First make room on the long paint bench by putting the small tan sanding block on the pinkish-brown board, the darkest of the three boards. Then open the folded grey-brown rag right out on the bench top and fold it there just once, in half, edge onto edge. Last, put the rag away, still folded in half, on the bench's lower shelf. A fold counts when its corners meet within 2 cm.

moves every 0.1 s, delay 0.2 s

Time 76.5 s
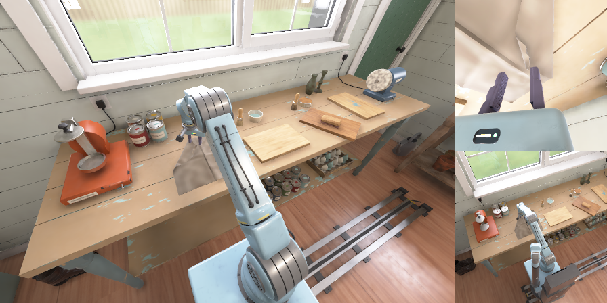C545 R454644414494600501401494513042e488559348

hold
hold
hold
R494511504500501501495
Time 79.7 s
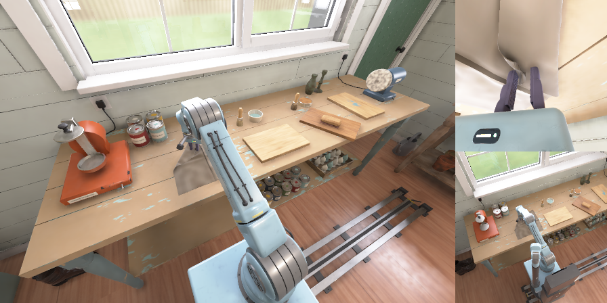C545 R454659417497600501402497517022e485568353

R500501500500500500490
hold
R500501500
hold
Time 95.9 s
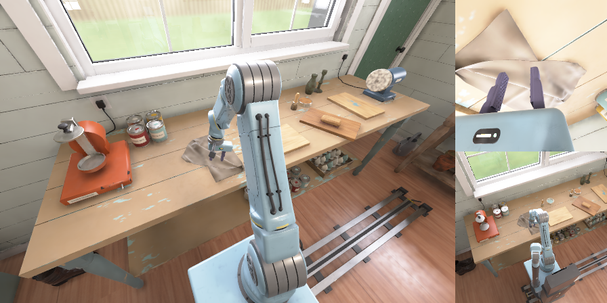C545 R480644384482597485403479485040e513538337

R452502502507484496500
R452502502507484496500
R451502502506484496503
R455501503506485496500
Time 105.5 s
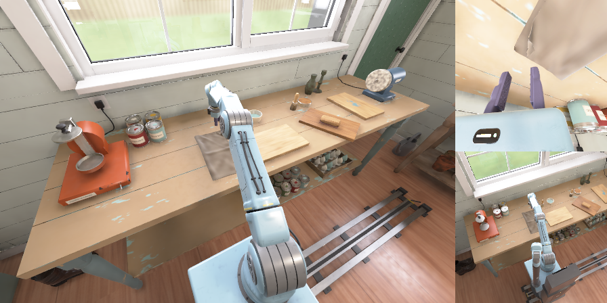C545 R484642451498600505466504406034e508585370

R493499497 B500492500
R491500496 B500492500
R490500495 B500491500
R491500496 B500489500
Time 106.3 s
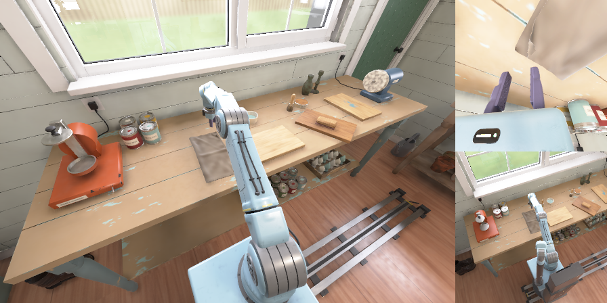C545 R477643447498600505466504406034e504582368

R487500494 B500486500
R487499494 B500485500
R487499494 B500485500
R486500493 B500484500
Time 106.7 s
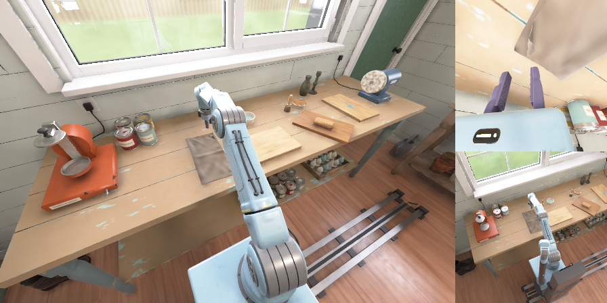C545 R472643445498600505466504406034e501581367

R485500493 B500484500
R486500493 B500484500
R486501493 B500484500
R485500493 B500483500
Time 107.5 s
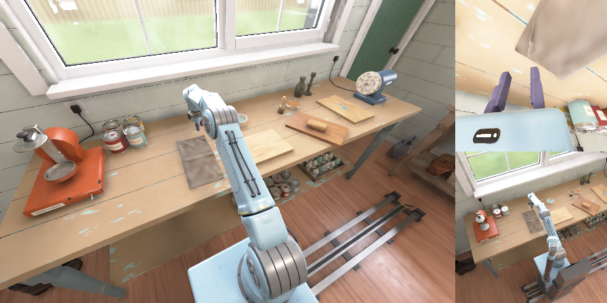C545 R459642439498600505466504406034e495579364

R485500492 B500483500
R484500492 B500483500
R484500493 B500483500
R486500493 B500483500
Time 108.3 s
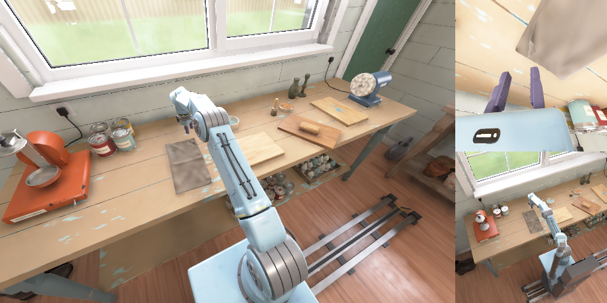C545 R446642432498600505466504406034e488579360

R487500494 B500485500
R488501494 B500485500
R487501493 B500486500
R488500495 B500486500
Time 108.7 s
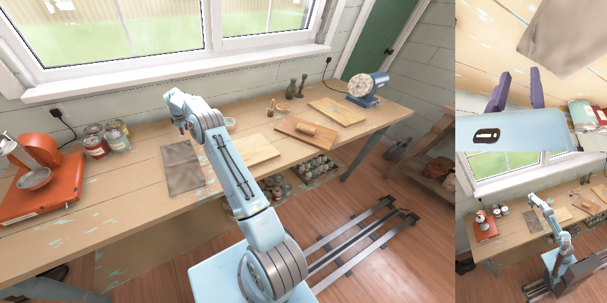C545 R440642430498600505466504406034e484580359

R489500495 B500487500
R489500494 B500488500
R490500495 B500489500
R490500496 B500489500
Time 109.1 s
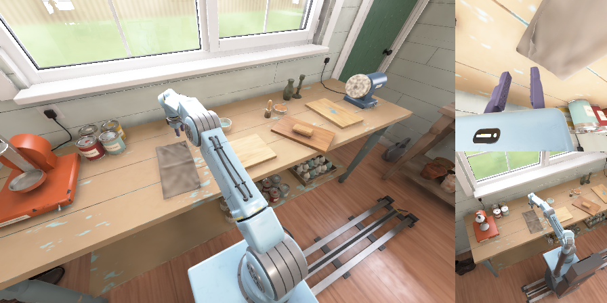C545 R435643427498600505466504406034e481581358

R491500496 B500490500
R492499496 B500491500
R492500496 B500492500
R494500497 B500492500
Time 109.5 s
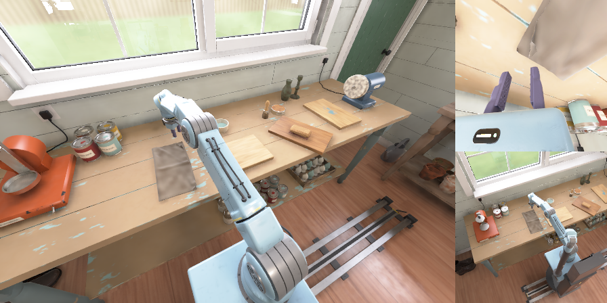C545 R431642425498600505466504406034e479582357

R495500498 B500493500
R495500498 B500494500
R495501498 B500496500
R496500498 B500497500
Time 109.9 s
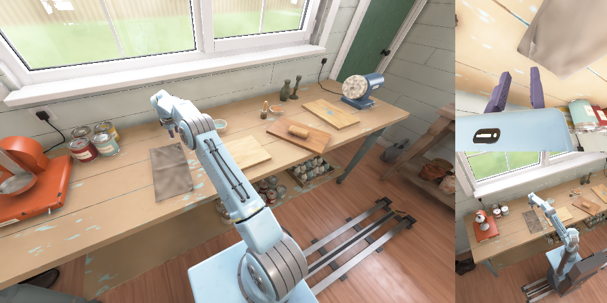C545 R428642424498600505466504406034e477582356

R498500499 B500497500
R499500499
hold
hold
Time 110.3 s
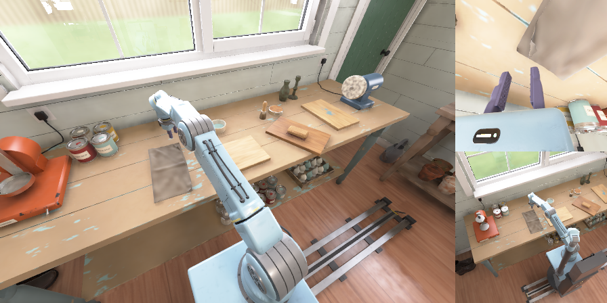C545 R427642423498600505466504406034e476583356

hold
hold
R497508497500504500513
R495517494500507501528
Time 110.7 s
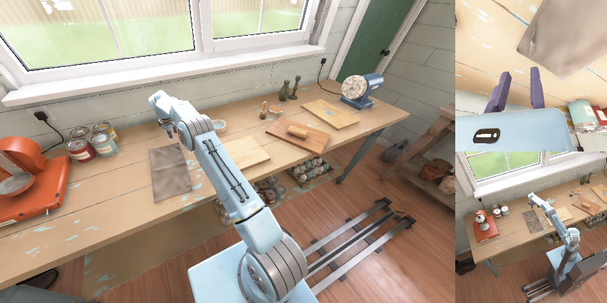C545 R427642423498600505466504406034e476583356

R493523493499509501500
R494523493500509501524
R495521495500507501500
R497516497500504501500
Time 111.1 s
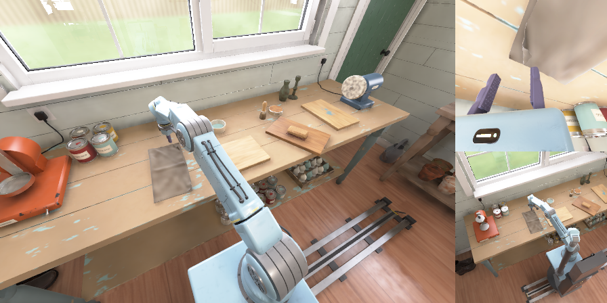C545 R424651420497600504454503411066e475584355

R499514499500502501500
R499512499
R500507500
hold
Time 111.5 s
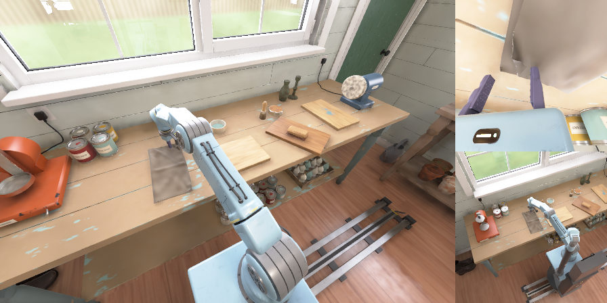C545 R424657420496600504451502413066e475585356

hold
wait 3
R499500499
hold
hold
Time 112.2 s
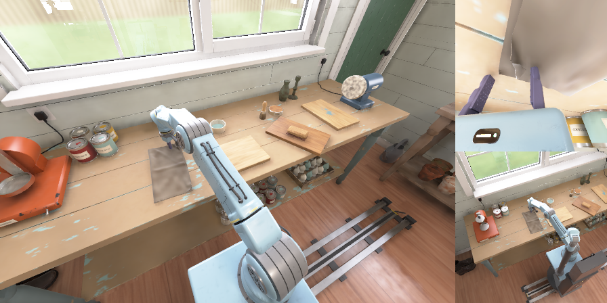C545 R424658420496600505451502413066e474586356

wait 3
R500501500
hold
R500501500
R500501500
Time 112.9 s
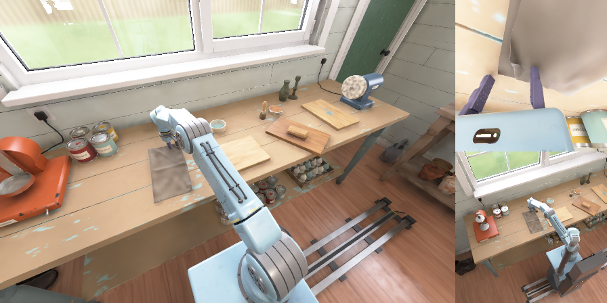C545 R423658419496600505451502413066e474586356

R500502501
hold
R500501500
R500501500
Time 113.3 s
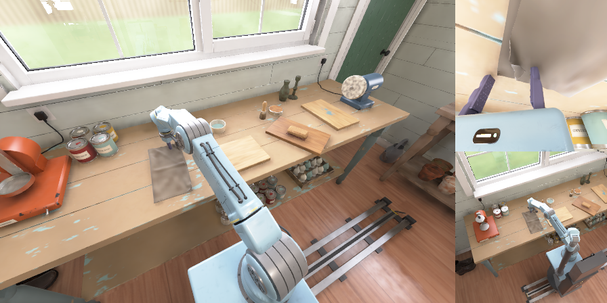C545 R423659420496600504451502413066e474587356

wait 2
R501500501
R503499504
R505499507
R507500509
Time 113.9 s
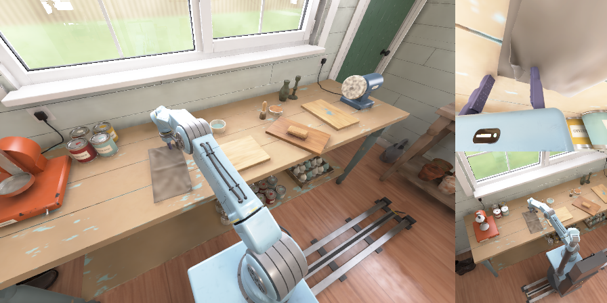C545 R424659420496600504451502413066e475587356

R507500510
R507500511
R507500511
R508500510
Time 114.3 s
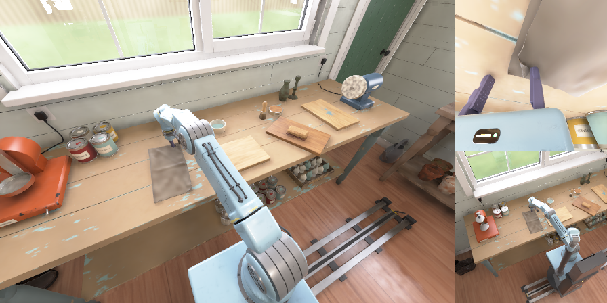C545 R427659425496600505451502413066e476590358

R508500510
R507499509
R504492504
R501482499
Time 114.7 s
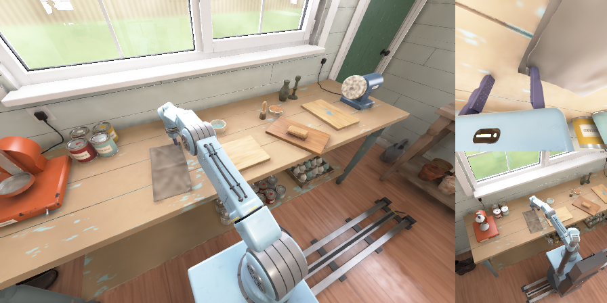C545 R430659428496600504451502413066e477592360

R499473494
R498471492
R498474493
R499482495
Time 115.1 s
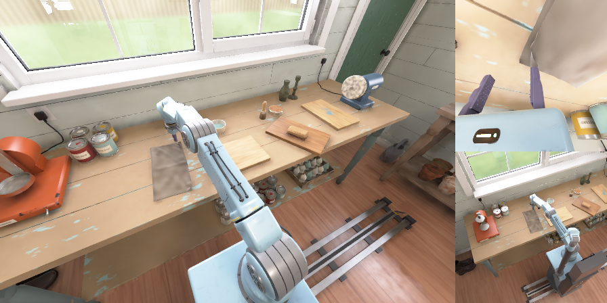C545 R430649427496600505451502413066e478586358

R500492497
R500497499
hold
hold
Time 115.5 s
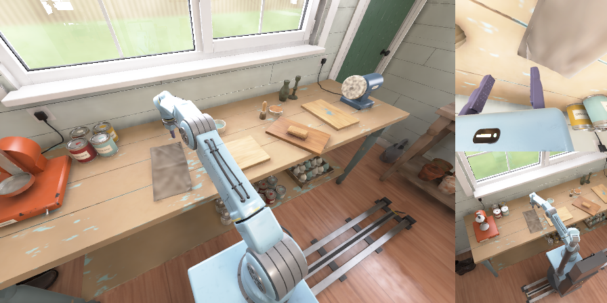C545 R430644425496600505451502413066e478583357

hold
R495512500500496501490
R491524500501492502484
R490528501501492502500
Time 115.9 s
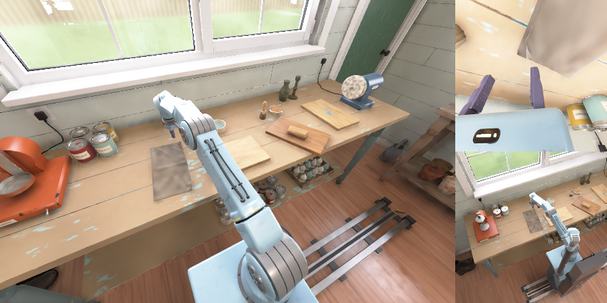C545 R429644426496600505451502413066e478583357

R492523501501494501500
R496520500500496501500
R498516500
R500508500
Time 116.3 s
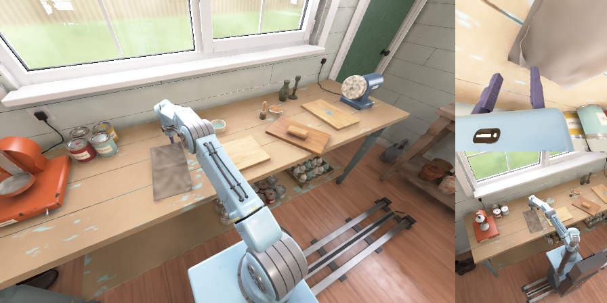C545 R426655426494600505461502408050e477589359

hold
R500500500
hold
hold
hold
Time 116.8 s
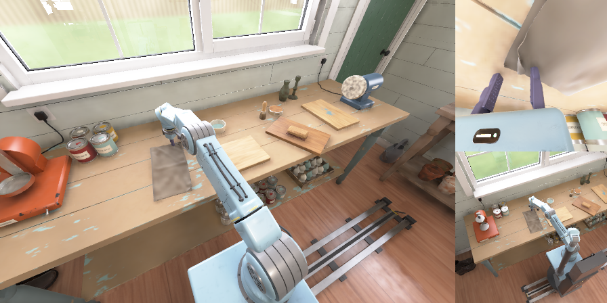C545 R425658426493600505462502408050e476591359

R500501500
hold
R500501500
R500501500
R500502500
hold
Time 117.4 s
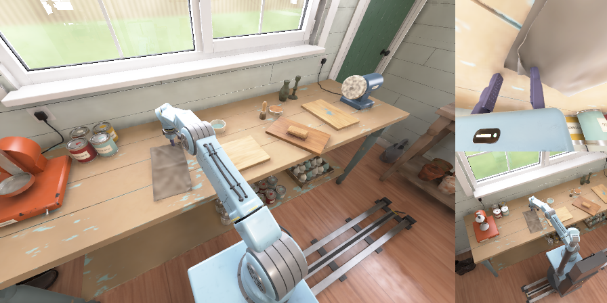C545 R426659426493600505462502408050e477591359

hold
R500502500
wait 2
R500499500
R501499501
R505499505
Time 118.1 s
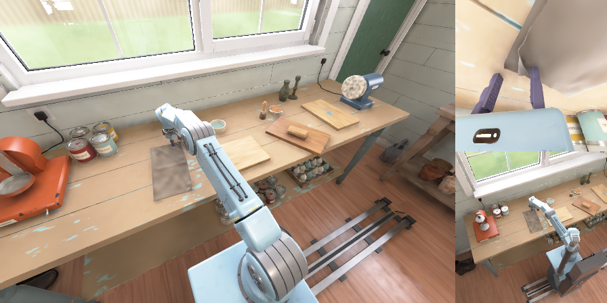C545 R426659426493600505462502408050e476591359

R508499508
R510500509
R509500508
R509500509
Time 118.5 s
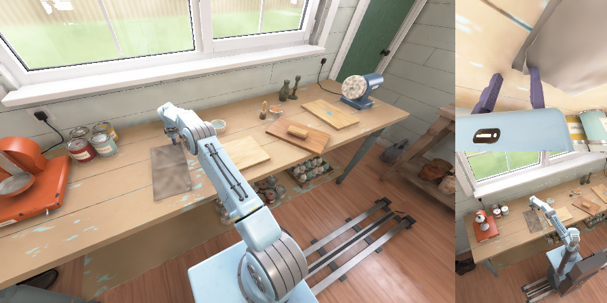C545 R428658428493600505462502408050e477592360

R509499508
R507493505
R503484500
R499474495
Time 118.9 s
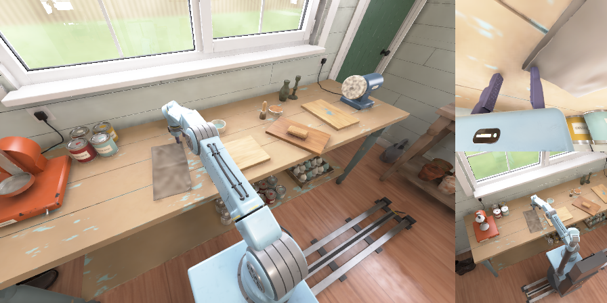C545 R432658431493600505462502408050e479594362

R497469492
R497473493
R499482495
R500491498
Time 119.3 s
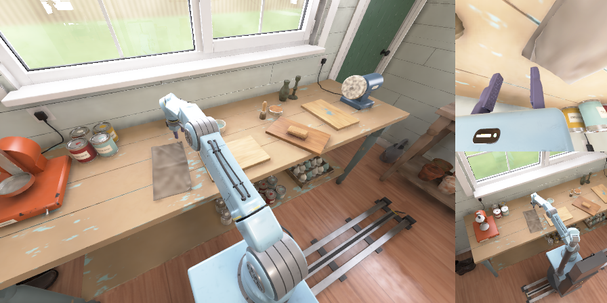C545 R431647429493600505462502408050e480587360

hold
hold
hold
R496506499500500500482
R491513497500500500465
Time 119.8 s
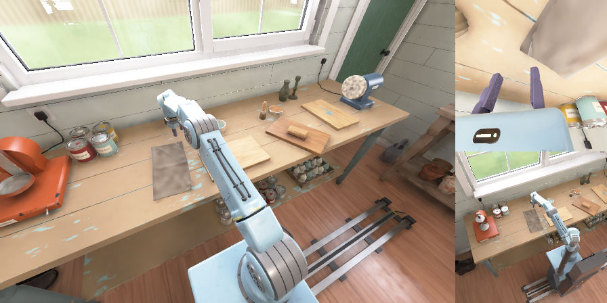C545 R431644428493600505462502408050e480584359

R489516495
R490516495499500501460
R491516496
R492516497
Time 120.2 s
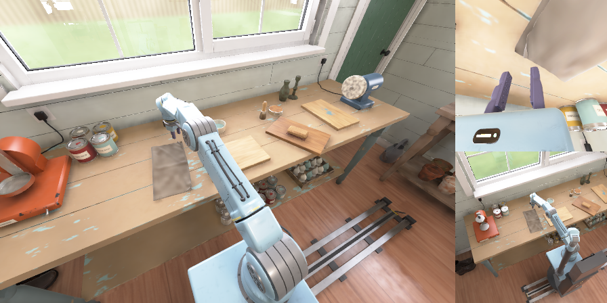C545 R428648427493600505462502408027e478587359

R495517498
R499516500
R503511503
R506505505
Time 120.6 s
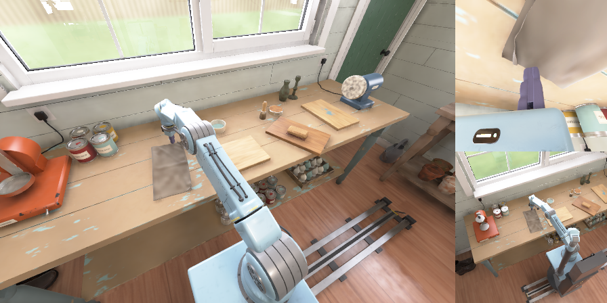C545 R425655426492600504462501408000e477591359

R509502507
R509501508
R507501507
R506501505
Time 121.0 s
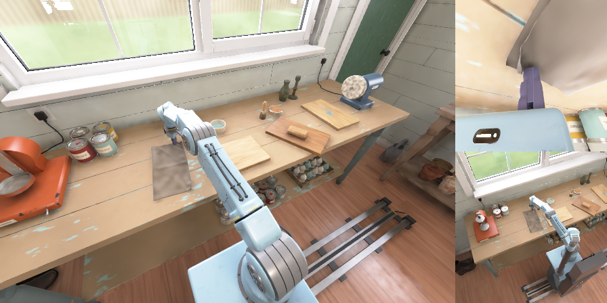C545 R427658428492600504462501408000e478593360

R505501505
R505502504
hold
hold
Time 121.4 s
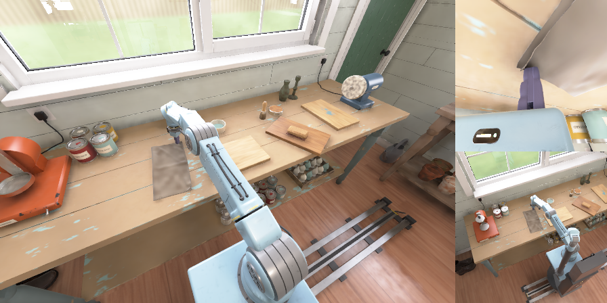C545 R430658431492600504462501408000e479594362

R500501501
hold
hold
hold
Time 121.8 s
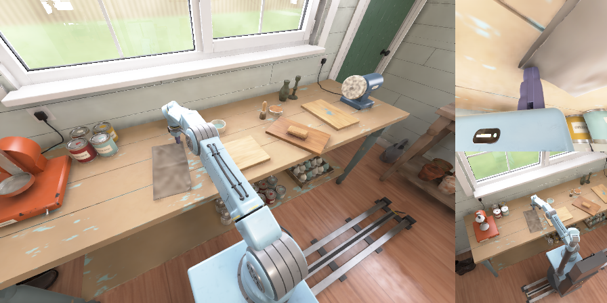C545 R431659431492600504462501408000e479595362

R500502500
hold
R500502500
hold
R500503500
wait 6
R500493500
R500486500499500500513
R499482498
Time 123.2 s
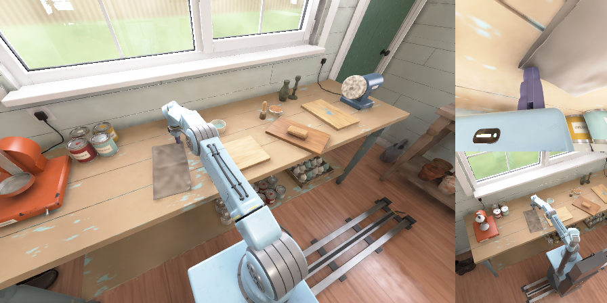C545 R431659431492600504462501408000e479595362

R499482496500500500529
R499481494
R499481494500500500519
R499484494
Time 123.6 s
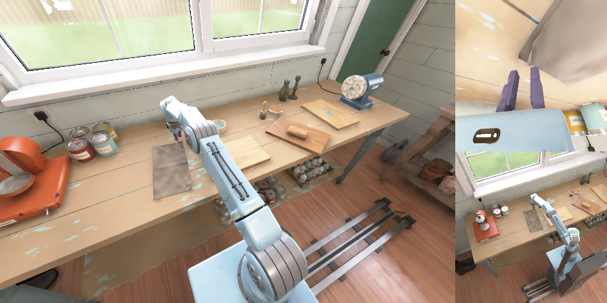C545 R431650430492600504462500408029e480589361

R500487495
R500492497
hold
hold
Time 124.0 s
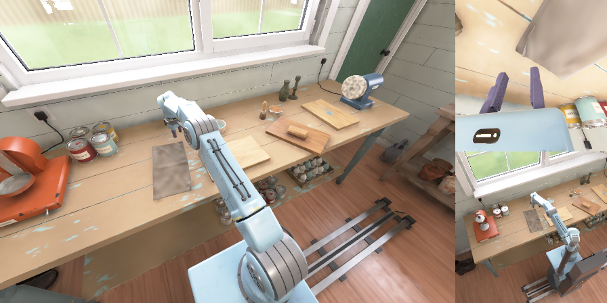C545 R431645428492600503462500408040e480585359

hold
R500501500500500500483
R497508500500497500500
R495515500500494501469
R493519500500492501500
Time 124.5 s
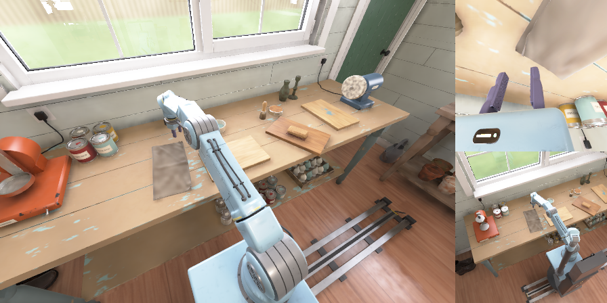C545 R430645428492600503462500407034e480586359

R494518501500492501484
R497518501500494501500
R501517502500497501500
R504512504
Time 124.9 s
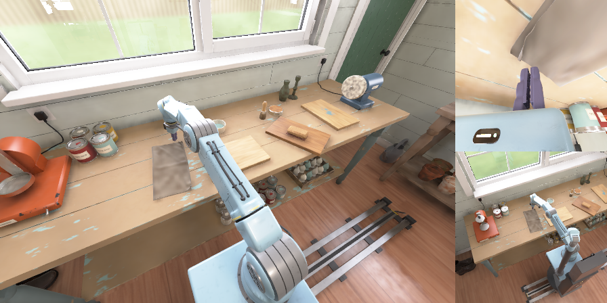C545 R428653428491600502473500404000e479591361

R506508505
R508504506
R509501506
R508502505
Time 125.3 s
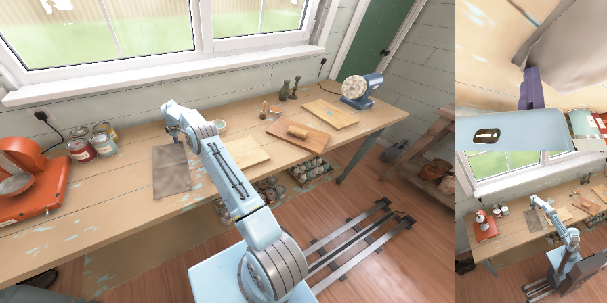C545 R429657429490599502474499403000e480593362

R506503504
R504504504
R504503503
R503502502
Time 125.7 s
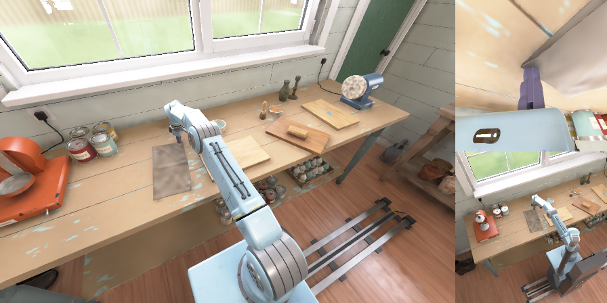C545 R433658431490599502474499403000e482594363

hold
hold
R500502500
hold
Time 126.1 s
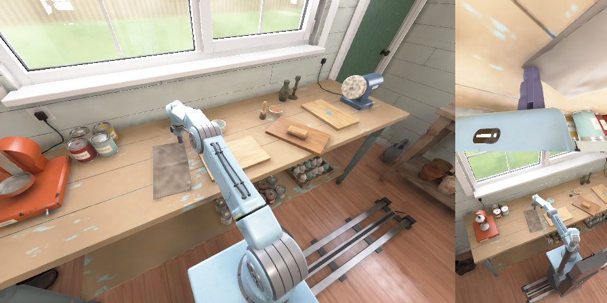C545 R434659432490599502474500403000e482594364

R500503500
hold
R500504500
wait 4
R500505500
hold
R500504500
hold
hold
hold
R500505500
hold
hold
R500504500
hold
hold
R500494500
R500487500500500500513
R498482497
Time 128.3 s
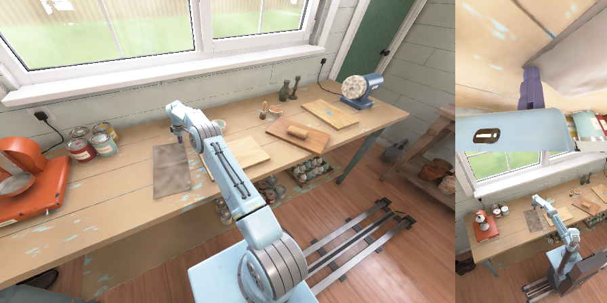C545 R434659432490599502474500403000e482594364

R497482494500500500529
R497482492
R498482492500500500516
R498484493
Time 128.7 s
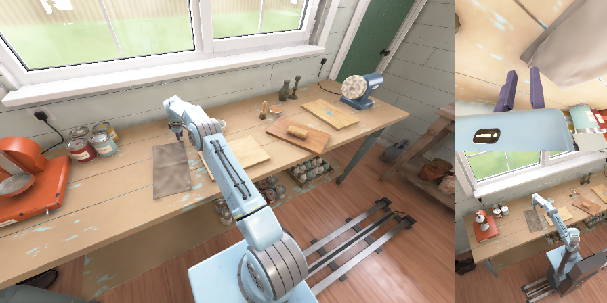C545 R433651431490599502474500403028e482590362

R497487494
R498493497
R500498499
hold
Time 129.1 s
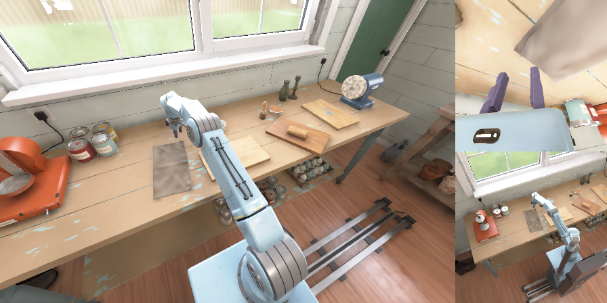C545 R432645428490599503474500403039e482583360

hold
hold
R499499495499504499500
R499498490499509499500
R499496486499513498500
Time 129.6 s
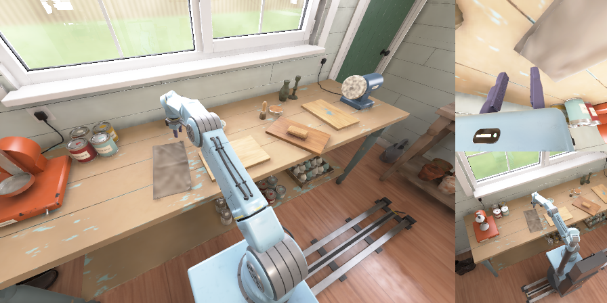C545 R432645428490599502474500403039e482583360

R499496483499516498500
R498496481499518498500
R499495481499518498500
R499495481499518498500
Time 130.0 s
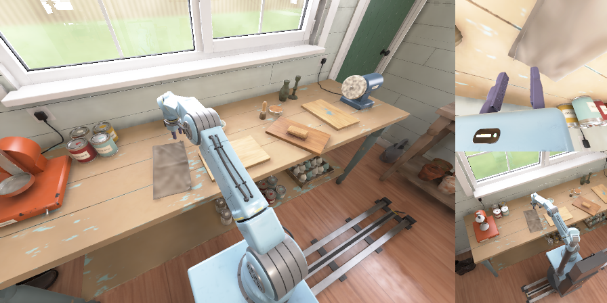C545 R431644421493600502454499411039e481574354

R499496481498518498500
R498496480498518498500
R499496481499518498500
R499496480499518498500
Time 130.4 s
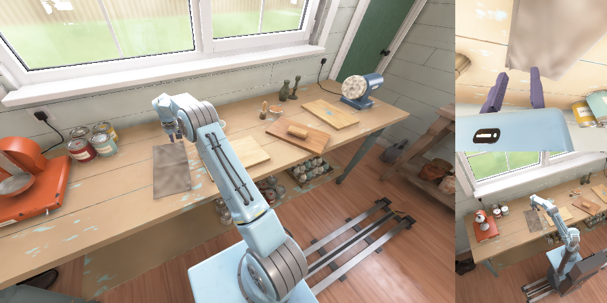C545 R431642413496600502432498427039e479567349

R500497480498518498500
R500498481498517498500
R501498482499518498500
R500498483499518499500
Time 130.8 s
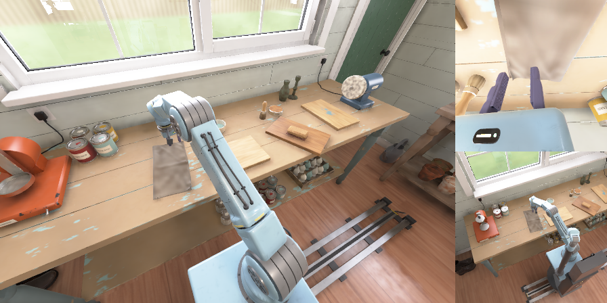C545 R430640405498600501416499445039e478562344

R501499485499518499500
R502500486500518500500
R502500485500518500503
R502500485500518500500
